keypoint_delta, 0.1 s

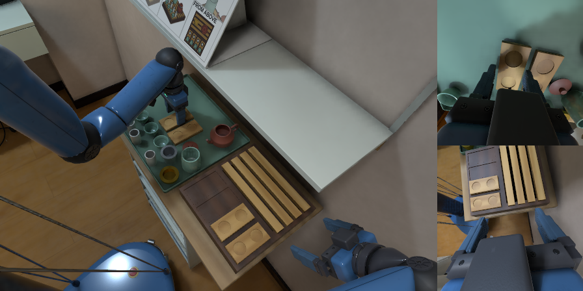R 239 614 181, -38 77 52, 81 0 59, 94. L -109 745 629, 0 100 0, 60 0 -80, 55. Base. Camera 778, 4 83 56, 100 -5 0

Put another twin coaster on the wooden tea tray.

L500501500
